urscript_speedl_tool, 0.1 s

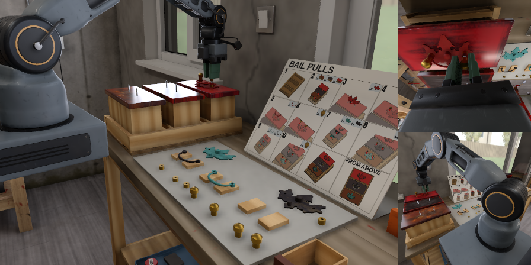R 43 182 1164, 0 100 0, 60 0 -80, 17. Base. Camera 376, 0 32 95, 100 0 0

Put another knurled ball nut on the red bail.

speedl(in_tool([0.001, -0.001, 0.022, 0.00, 0.00, 1.01]), a=5)
rq_move(254)
set_base([0.000, 0.000, 0.00])
